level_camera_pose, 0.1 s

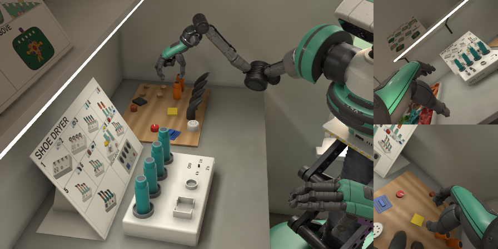R -52 625 1307, 0 100 -1, -100 0 4, 52, tips 15 13 124, 24 80 125, 6 80 125, -10 40 66, -21 39 60. L 259 555 543, -59 79 18, 75 62 -23, 96, tips 15 12 123, 21 -106 124, 4 -106 125, -13 -107 122, -28 -104 102. Base. Camera 806, 0 54 84, 100 -1 0
R487656577500600499400500504052t500500500i500500500m500500500r500500500l500500500 L565639386441579518575562477096t500500500i500500500m500500500r500500500l500500500 B500500500

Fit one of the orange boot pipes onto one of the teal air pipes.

R488659588500600500400500505052m500499500l500500499
